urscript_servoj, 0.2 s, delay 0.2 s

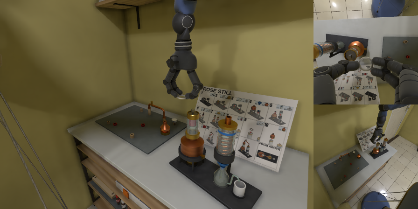R joints 96 62 -115 116 -71 -6 58, 624 -414 308, 0 1 -100, 11 99 1, 29, tips 0 -27 158, 15 25 160, -15 24 160. Torso joints 944. Base. Camera 102 -747 535, 68 62 -38, 65 -75 -5
servoj([1.6702, 1.0874, -2.0055, 2.0160, -1.2364, -0.1029, 1.0062])
rq_move(206)
set_thumb([0.000, -0.027, 0.158])
set_index([0.015, 0.025, 0.160])
set_middle([-0.015, 0.024, 0.160])
set_torso([0.944])
set_base([0.000, 0.000, 0.0000])

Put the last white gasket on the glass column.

servoj([1.6598, 1.1595, -2.0144, 1.9808, -1.2226, -0.1085, 0.9046])
rq_move(231)
set_thumb([0.000, -0.025, 0.157])
set_index([0.015, 0.022, 0.159])
set_middle([-0.015, 0.022, 0.159])
